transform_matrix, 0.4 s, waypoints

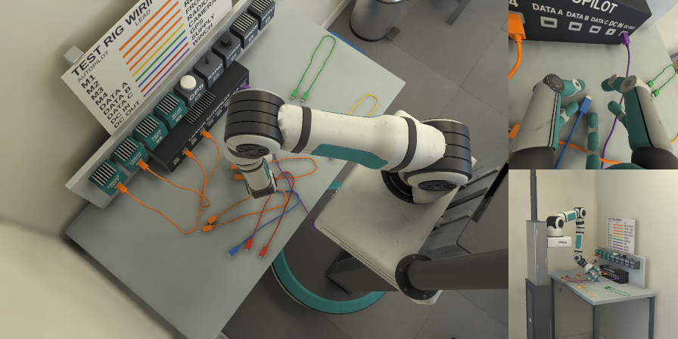R 469 43 890, 53 -53 -66, -81 -53 -23, 53, tips 0 -34 147, 33 -10 147, 20 27 147, -21 28 147, -33 -10 147. Base. Camera 192 420 2126, 16 -24 -96, -79 -61 2
matrix: 0.230 -0.813 0.535 0.469 -0.659 -0.535 -0.530 0.043 0.717 -0.230 -0.658 0.890; gripper: 0.053; thumb: 0.000 -0.034 0.147; index: 0.033 -0.010 0.147; middle: 0.020 0.027 0.147; ring: -0.021 0.028 0.147; little: -0.033 -0.010 0.147
base: 0.000 0.000 0.000

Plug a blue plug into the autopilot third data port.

matrix: 0.229 -0.815 0.532 0.468 -0.659 -0.532 -0.532 0.043 0.717 -0.229 -0.659 0.879; gripper: 0.038; thumb: 0.000 -0.025 0.147; index: 0.023 -0.007 0.147; middle: 0.015 0.020 0.147; ring: -0.015 0.020 0.146; little: -0.025 -0.008 0.146
